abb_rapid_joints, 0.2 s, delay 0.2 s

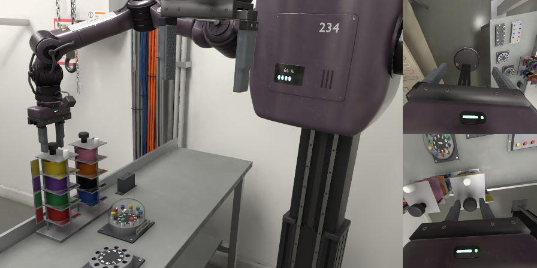R joints 22 101 -48 78 -67 15 154, 305 -660 1076, 0 0 -100, 98 19 0, 44. L joints 160 -4 -136 95 -28 65 -163, 443 -30 1364, 0 0 -100, 0 -100 0, 110. Torso joints 919. Base. Camera 815 248 1424, -77 -57 -29, -60 79 6
T_ROB_R: MoveAbsJ [22.4,100.7,-48.2,78.0,-67.0,14.6,153.6], vmax, fine, tool0;
T_ROB_R: g_MoveTo 44.3;
T_ROB_L: MoveAbsJ [159.6,-3.8,-136.1,95.1,-27.7,64.9,-162.6], vmax, fine, tool0;
T_ROB_L: g_MoveTo 110.0;
Set_torso [919.4];
Set_base [0.0,0.0,0.0];

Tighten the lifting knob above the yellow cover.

T_ROB_R: MoveAbsJ [24.1,103.9,-46.7,80.8,-70.3,15.8,154.2], vmax, fine, tool0;
T_ROB_R: g_MoveTo 80.3;
T_ROB_L: MoveAbsJ [159.7,-3.7,-136.1,95.2,-27.7,64.8,-162.6], vmax, fine, tool0;
Set_base [-0.2,-0.1,0.0];
